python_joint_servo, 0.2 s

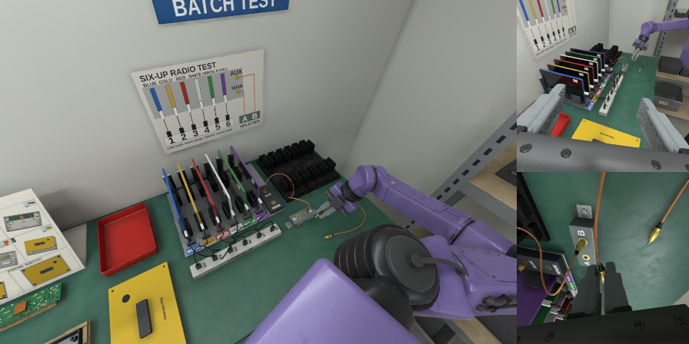R joints 105 139 57 119 75 76 46, 255 -490 895, 33 35 -88, -94 9 -32, 11. L joints 149 108 40 127 -14 -76 128, 383 216 1186, 13 -95 -29, -98 -8 -18, 94. Torso joints 819. Base. Head -42 47. Camera 109 -54 1534, 50 -46 -73, -67 -74 0
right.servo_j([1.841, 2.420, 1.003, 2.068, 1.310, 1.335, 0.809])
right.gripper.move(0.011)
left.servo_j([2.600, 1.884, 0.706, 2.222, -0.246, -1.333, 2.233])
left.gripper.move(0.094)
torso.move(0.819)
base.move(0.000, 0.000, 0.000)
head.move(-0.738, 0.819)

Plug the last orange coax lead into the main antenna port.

right.servo_j([1.803, 2.473, 1.063, 2.118, 1.464, 1.233, 0.507])
right.gripper.move(0.000)
